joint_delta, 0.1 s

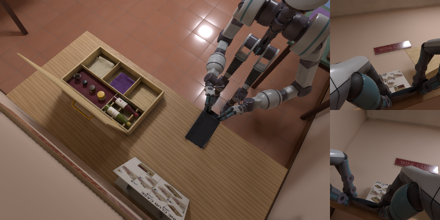R joints 3 9 -12 115 -25 8 42, 590 -61 832, 80 41 -43, 47 -1 88, 0, tips 20 46 154, 31 63 155, 6 62 154. L joints 12 28 -31 114 -108 -20 135, 590 45 830, 79 -43 -43, -47 1 -88, 0, tips 21 -46 154, 30 -64 155, 6 -61 155. Torso joints 482. Base. Camera 1333 -40 2197, -37 -17 -91, -58 81 8

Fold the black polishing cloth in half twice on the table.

R508527482524510438517501t502517495i499489497m500497499 L471448563525671588310500t501483495i499509496m500504498 B500500500
